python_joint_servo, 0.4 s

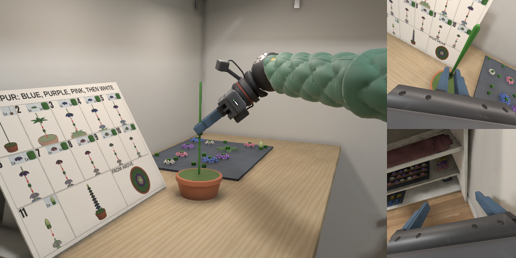R joints -35 -1 1 142 1 -50 -1, 454 -242 565, 84 0 -54, 0 -100 0, 110. L joints 94 59 -92 108 44 -77 -103, 888 398 925, 71 30 -64, 39 -92 0, 13. Torso joints 480. Base. Camera 492 1173 1082, 46 -87 -18, -88 -47 1
right.servo_j([-0.614, -0.016, 0.010, 2.485, 0.014, -0.869, -0.024])
right.gripper.move(0.110)
left.servo_j([1.647, 1.026, -1.604, 1.882, 0.767, -1.340, -1.792])
left.gripper.move(0.013)
torso.move(0.480)
base.move(0.000, 0.000, 0.000)

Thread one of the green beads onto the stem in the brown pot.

left.servo_j([1.562, 1.026, -1.626, 1.881, 0.681, -1.289, -1.732])
left.gripper.move(0.010)
